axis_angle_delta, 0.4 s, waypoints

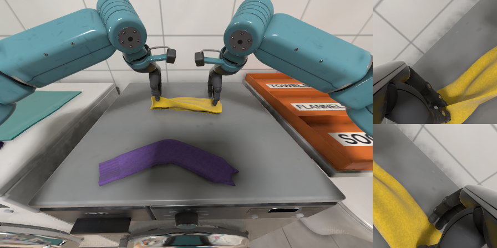R 671 -94 49, 0 0 -100, 100 2 0, 38, tips 16 20 124, 21 73 125, 4 73 125. L 678 102 54, 0 0 -100, -100 -1 0, 0, tips 18 -36 125, 22 -50 126, 3 -45 124. Base. Head 0 40. Camera 283 0 257, 76 0 -65, 0 -100 0

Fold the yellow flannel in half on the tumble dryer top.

right position: -0.2 0.1 1.8; rotation: 0.00 -1.00 0.00 0.5; gripper: 3.8; thumb: -0.1 -0.1 0.1; index: 0.0 0.0 0.0; middle: 0.0 0.0 0.1
left gripper: 0.0; thumb: 0.2 -3.6 -1.7; index: -0.4 2.5 -1.3; middle: 0.2 0.8 -0.5
base: 0.0 0.0 0.0
head: 0.1 0.0
